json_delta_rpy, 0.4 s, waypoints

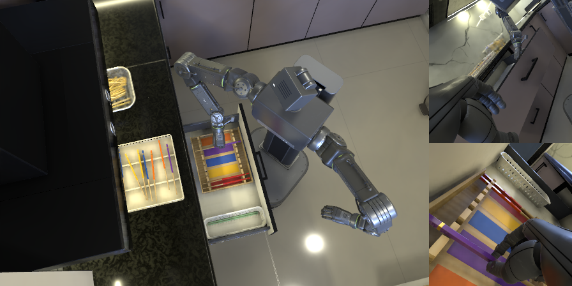R 215 -222 37, 1 0 -100, 70 72 1, 0, tips 16 32 105, 18 47 106, 4 29 64, -7 28 54, -17 30 50. L 199 388 223, 9 -33 -94, -24 91 -34, 36, tips 13 -15 105, 18 -63 105, 3 -64 106, -10 -64 102, -23 -66 92. Base. Camera 696 162 1847, -24 -22 -94, -64 77 -1

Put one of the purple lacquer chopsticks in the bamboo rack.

{"right": {"position": {"x": -0.1, "y": -0.4, "z": -3.4}, "thumb": {"thumb_x": 2.5, "thumb_y": 0.7, "thumb_z": -1.2}, "index": {"index_x": -0.4, "index_y": -1.2, "index_z": -1.4}, "middle": {"middle_x": 0.0, "middle_y": 0.0, "middle_z": -0.1}, "ring": {"ring_x": -0.1, "ring_y": 0.2, "ring_z": 0.5}, "little": {"little_x": 0.6, "little_y": -0.2, "little_z": 0.3}}, "left": {"position": {"x": -0.1, "y": -0.1, "z": 0.0}, "thumb": {"thumb_x": -0.2, "thumb_y": 0.6, "thumb_z": -0.7}, "index": {"index_x": 0.0, "index_y": -0.2, "index_z": 0.0}, "ring": {"ring_x": 0.0, "ring_y": 0.4, "ring_z": 0.0}, "little": {"little_x": -0.3, "little_y": -0.4, "little_z": -0.1}}, "base": {"forward": 0.1, "left": 0.1, "turn_left": 0.0}}
